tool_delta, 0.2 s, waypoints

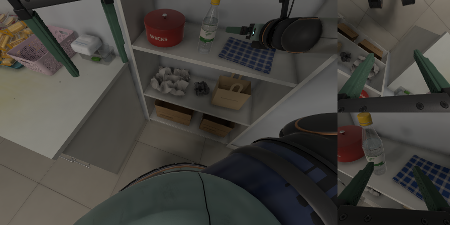R 254 275 497, -14 44 89, 99 12 9, 80. L -129 175 212, 0 100 0, -91 0 -42, 80. Head -25 59. Camera 1285, 0 86 51, 100 0 0

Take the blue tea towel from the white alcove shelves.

R474548494477492509500 L500500500
